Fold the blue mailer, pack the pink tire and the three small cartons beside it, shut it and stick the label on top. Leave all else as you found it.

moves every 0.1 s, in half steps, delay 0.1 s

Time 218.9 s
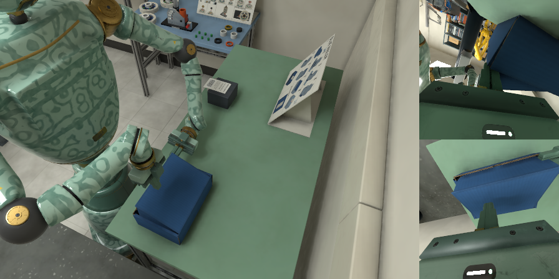C551 R456697359509599491545504589000e404640304 L461715391460503409590516461002e476659482

R504526535
R496522513
R493514502
hold
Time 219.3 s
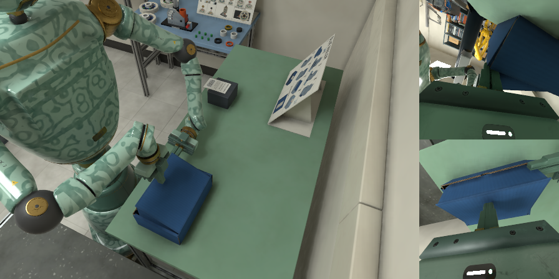C551 R457702366509599492546503589000e408644311 L461715391460503409590516461002e476660482

hold
hold
L497500501500500500514
R497500501 L497498503500500500507
R496502501 L502500513
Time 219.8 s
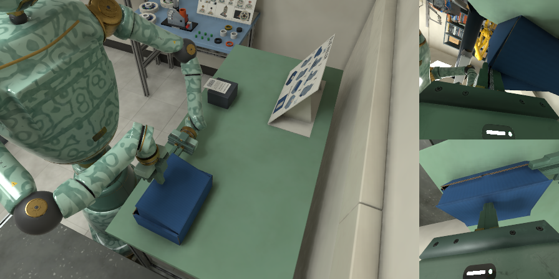C551 R457703366510599492545503589000e408644310 L461715391460503409590516461013e476659482

L507498523
R498502499 L515498538499498502500
R497504501 L520494550499496504500
R497506503 L523482568496490511500
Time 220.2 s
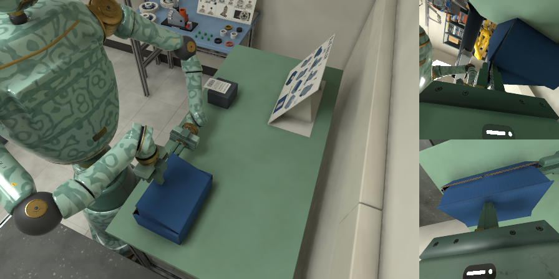C551 R456703366509599492545503589000e407645310 L463715397461503408591517462008e476658485

R496510505 L521470580494484519500
R494514506 L514468584493478523500
R494518506 L508470582492476525500
R492520506 L503476576492476527500
